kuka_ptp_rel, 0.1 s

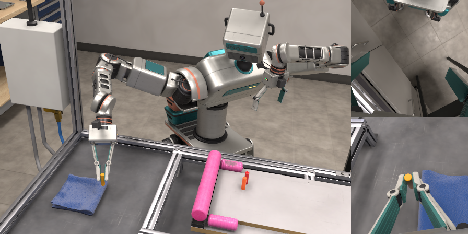R joints 91 126 -58 99 -89 49 -5, 500 -833 910, 64 -32 -70, -44 -90 1, 13. L joints 155 9 -78 103 -94 120 -121, 437 -16 947, -12 0 -99, 0 100 0, 144. Torso joints 66. Camera 1588 -1242 1831, -72 47 -51, 52 85 4

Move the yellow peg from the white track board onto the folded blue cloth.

R: PTP_REL {A1 1.47, A2 0.27, A3 -2.68, A4 -1.01, A5 0.72, A6 -1.47, A7 -0.77}
R: GRIP(0.2)
